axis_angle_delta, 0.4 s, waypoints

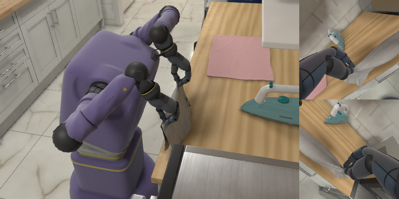R 455 -383 1045, -10 0 -100, 99 3 -10, 0, tips 17 36 104, 26 47 106, 7 47 106. L 454 -160 1048, -11 0 -99, -99 -3 11, 0, tips 18 -38 104, 26 -48 106, 7 -48 106. Camera 656 -1144 1730, -25 76 -61, 96 27 -6

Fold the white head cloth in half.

right position: -7.4 0.5 -2.9; rotation: -0.01 1.00 -0.06 8.5; thumb: 0.1 1.0 -0.4; index: 0.0 -0.8 -0.3; middle: 0.0 -0.3 -0.1
left position: -7.0 0.6 -3.1; rotation: 0.00 1.00 -0.09 7.8; gripper: 0.0; thumb: 0.3 -2.4 -1.3; index: 0.0 1.8 -1.0; middle: 0.0 0.9 -0.4
